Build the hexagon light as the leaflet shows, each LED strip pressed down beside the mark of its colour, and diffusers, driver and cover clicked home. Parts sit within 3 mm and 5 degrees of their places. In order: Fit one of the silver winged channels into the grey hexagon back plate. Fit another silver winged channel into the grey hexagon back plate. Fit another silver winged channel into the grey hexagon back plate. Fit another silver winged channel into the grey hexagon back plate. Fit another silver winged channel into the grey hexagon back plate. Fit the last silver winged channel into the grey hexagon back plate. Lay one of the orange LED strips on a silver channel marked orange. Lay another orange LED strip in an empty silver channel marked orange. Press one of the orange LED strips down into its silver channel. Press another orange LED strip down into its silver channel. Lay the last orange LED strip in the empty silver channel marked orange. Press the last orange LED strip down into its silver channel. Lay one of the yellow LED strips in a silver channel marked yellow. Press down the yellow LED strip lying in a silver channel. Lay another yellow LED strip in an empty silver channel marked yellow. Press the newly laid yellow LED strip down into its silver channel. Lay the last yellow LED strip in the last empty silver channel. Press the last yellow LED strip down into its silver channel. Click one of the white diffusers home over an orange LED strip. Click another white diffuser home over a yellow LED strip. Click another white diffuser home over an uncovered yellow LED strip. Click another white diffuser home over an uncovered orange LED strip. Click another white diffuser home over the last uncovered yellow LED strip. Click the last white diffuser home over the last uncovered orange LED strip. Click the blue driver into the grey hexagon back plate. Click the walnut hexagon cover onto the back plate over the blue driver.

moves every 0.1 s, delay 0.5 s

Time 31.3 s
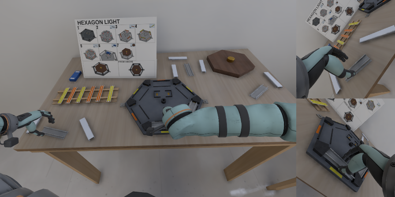C548 R512615321496600503502497600021t512523605i518556606m503556605e584555277 L396611319501600505474505404041t513488605i518434605m504433605e395606233 E523541

Rt500499500i500501500m500502500
Rt500498500i500502500m500502500
Rt500497500i500503500m500503500
Rt500495500i500506500m500505500
Rm500504500
Ri500503500
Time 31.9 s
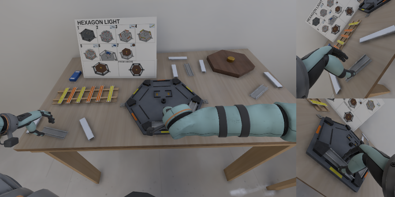C548 R512615321496600503502497600022t512522605i518556606m503556605e584555277 L396611319501600505474505404041t513488605i518434605m504433605e395606233 E523541

hold
hold
Rt501500500
hold
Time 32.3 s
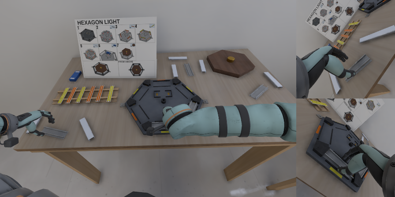C548 R512615321496600503502497600028t512519605i518560606m503560605e584555277 L396611319501600505474505404041t513488605i518434605m504433605e395606233 E523541

hold
R501496499
R502492499t500498500i500501500m501502500
R505486500501499500500
R509481500501498500500i500502500
R517477498500496500500t500498500m500502500
R524474497500494500500i500502500
R532475498500492499500t500498500
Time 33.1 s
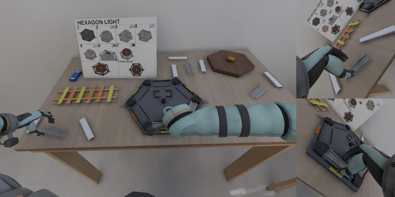C548 R512615321496600503502497600033t513516605i518563606m503562605e585555277 L396611319501600505474505404041t513488605i518434605m504433605e395606233 E523541

R537478500501490499500i500502500m500501500
R540480500501490499500
R542481500500490499500t500499500m500501500
R543484500500490499500
